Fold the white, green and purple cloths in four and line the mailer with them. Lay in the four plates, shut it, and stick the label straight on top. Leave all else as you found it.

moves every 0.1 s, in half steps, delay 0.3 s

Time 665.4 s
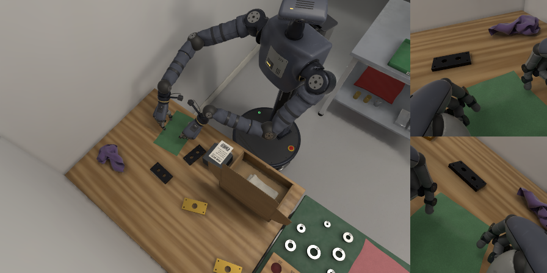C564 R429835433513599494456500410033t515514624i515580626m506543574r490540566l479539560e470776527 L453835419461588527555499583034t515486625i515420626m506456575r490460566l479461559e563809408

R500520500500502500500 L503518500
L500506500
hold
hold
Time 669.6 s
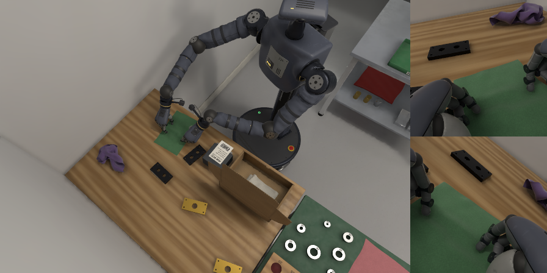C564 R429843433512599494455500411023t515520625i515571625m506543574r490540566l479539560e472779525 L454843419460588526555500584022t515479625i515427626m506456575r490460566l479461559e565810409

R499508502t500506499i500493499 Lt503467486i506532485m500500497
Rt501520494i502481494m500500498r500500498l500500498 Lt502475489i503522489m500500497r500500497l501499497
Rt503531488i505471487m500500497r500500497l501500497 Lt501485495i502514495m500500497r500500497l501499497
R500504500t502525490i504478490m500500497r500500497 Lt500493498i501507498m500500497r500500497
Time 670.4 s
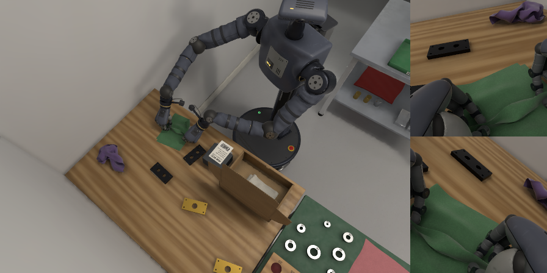C564 R429844433512599494455500411000t517539621i517554622m506543571r490540563l479539557e472779525 L454844419461588526555499584000t517461622i517446622m506456568r490460560l479460554e565811410

Rt499500500i500499500m500500497l500500498 Lr499498499
Rt499499501i500501501m500500497r500501498l500501498 Lt499501501m500500501r499499500l500499501
Rt499498501m500501498 Lr500499501
Rt499497501i499502501m500501500r499502500l500501501 Lt499502501m500500502r500500502l500500502
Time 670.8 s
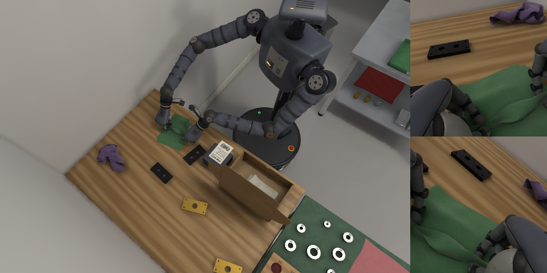C564 R429843433512599493455500411000t516539622i517555623m506543567r490540559l479540554e472779525 L454844419461588526555499584000t516462623i516444624m506456565r490459558l479460552e565810410

Rt499498501m500500502r499501502l500500502 Li500499501m500500502
Rm500500504r500500503l500499503 Li500500501m500500503r500501502l501501502
R500504500t500504499i501496499 Lt500496499i501506499
Rt501510497i502490497m499500500r500500499l501500500 Lt500489497i502512496m500500499r500500499l500500499
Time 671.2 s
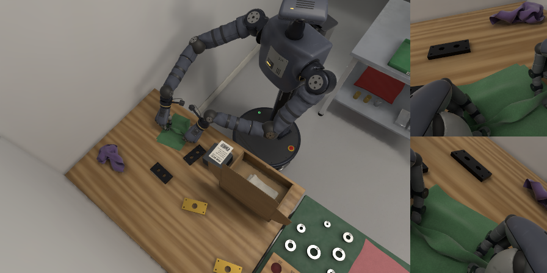C564 R429843432512599493454500411000t516538623i516555624m507544566r490541559l478541554e472779525 L454843419461588526555499584000t516462623i516443624m506456567r490458560l478459554e565810409

Rt501512495i502488495m500500497r500501497l501501498 Lt500487495i502514494m500500497r500499498
Rt501512496 Lt500487495r500499497l500499498
R500506500i502488495m500500497r500501497l500500498 Lm500500497r500499497l500499498
Rm500500497l500500498 Li502513495
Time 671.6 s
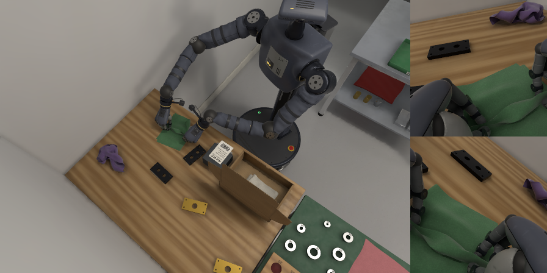C564 R429843433512599493454500411000t516539623i517554624m506544567r490541559l479541554e472779525 L454843419461588526555499584000t516461623i516446624m506456567r490458559l478460554e565810409

Rm500501498l500501498 Lm500499498r500499498l500499498
Rr499501499 Lm500499498
R500504500m500501499
hold
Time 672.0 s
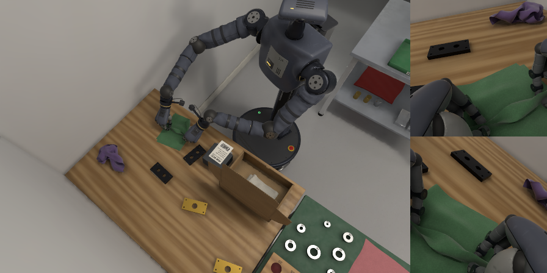C564 R429843433512599493454500411000t516539623i517554624m506545563r490542557l479542551e472779525 L454843419461588526555499584000t516461623i516446624m507455564r490457556l478458551e565810410

hold
R498498499 L500500500
R498490499 L500492500
R498474499t501512495 L497474500t500489497i502511496
R501460498 L496458499t500494499i501506498
R503454500 L497452500498500499500t500496499i501505499
R506454500 L499454502t500495498i501506498
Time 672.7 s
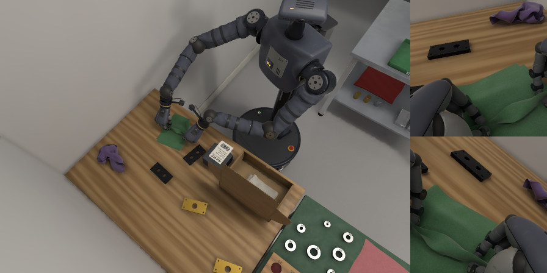C564 R429842432512599494454500411000t516539623i517554624m506546563r490543556l478542551e471778525 L454842419461588526554499584000t516461623i516446624m507455563r490457556l478458551e565810409

R506454500 L499454502m500500501l501500501
R503454500498500499500 L500452500499502502500
R504452501497502500500 L503452500496502502500r500500501
R507450501496502502500 L506454500495502503500e496490483
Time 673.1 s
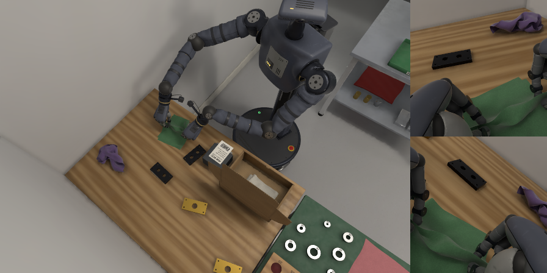C564 R430832432512599493454500411000t516539623i517554624m506546563r490543556l478542551e470774528 L453833419461589526554499584000t516461623i516445625m507455563r490457556l478458551e562808408

R506452502495502503500 L506452500495504503500
R506452502492504504500e495480522 L505452497495504503500
R509454502492504504500e496482523 L507454498493504505500
R510456503493504502500e498486521 L508454499493506505500
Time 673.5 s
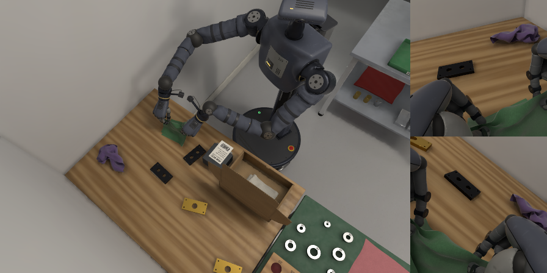C564 R431822432511599491453497412000t516539623i517554624m506546563r490543556l478542551e469770531 L454822419460588524556503583000t516462623i516445625m507455564r490457557l479458552e561806406

R513456503495506503500e498484521 L508456499495506503500
R513456503493506505500 L508456496495506503500
R516458503495506503500 L510460498495506503500
R520460501495508503500 L511460499495508506500
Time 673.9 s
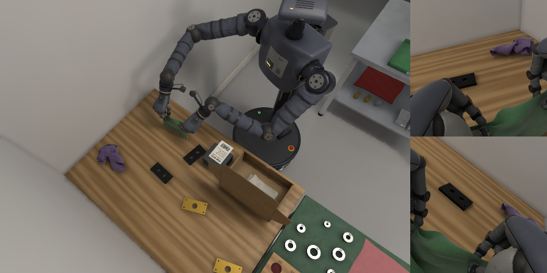C564 R432812433508599485451491414000t516539623i517554624m506546563r490543556l478542551e468766536 L455812418458588521559509580000t516462623i516445625m507455564r490457557l479458552e560804403

R523460501495510503500 L514460496495510506500
R526460501495510503500 L518460491493512505500
R530460502495512503500 L522460490495512503500e514482459
R531464503493514505500 L523462491496514505500e517474446
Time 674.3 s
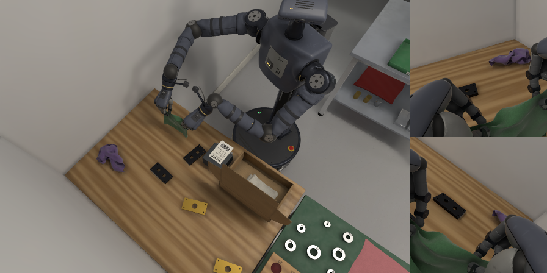C564 R436803433504598481446486417000t516539623i517554624m506546563r490543556l478542551e468764540 L457803418456588520562514577000t516462623i516445625m507455564r490457557l479458552e561803400

R533464501493514505500 L526464491496516505500e520480451
R534464503495516503500 L527466489496516505500e523490464
R537466503495516503500 L527466489495516506500e523492470
R537470503495514506500 L526470491495516506500
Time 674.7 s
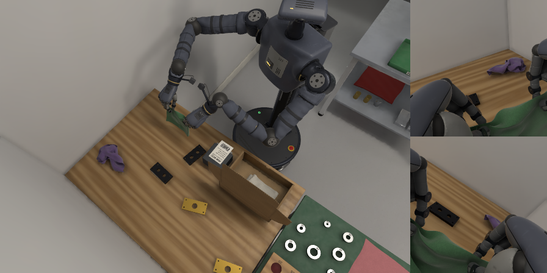C564 R442795433498597476439480423000t516539623i517554624m506546563r490543556l478542551e468763543 L462795416455587521569519570000t516462623i516445625m507455564r490457557l479458552e564798390

R528480500496512505500 L519480493496512505500
R518488500499508502500 L512488495499508502500
R508496499 L504494498
hold
